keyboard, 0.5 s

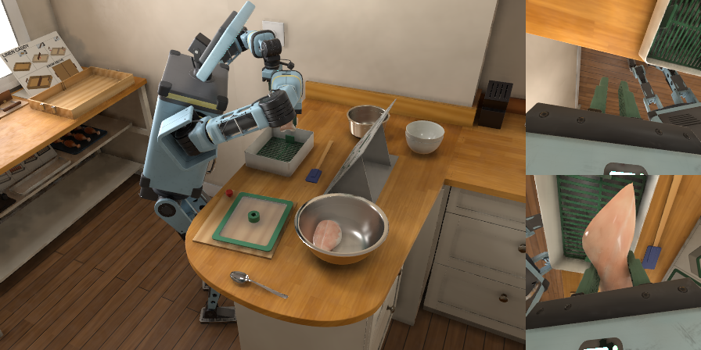R 48 939 1602, -1 100 0, 100 1 -7, 41. L -4 917 1883, 0 100 1, -46 0 -89, 18. Base. Camera 1107, -3 59 81, 100 6 0

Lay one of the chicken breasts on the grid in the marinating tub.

R> a1 f1 w5 x4
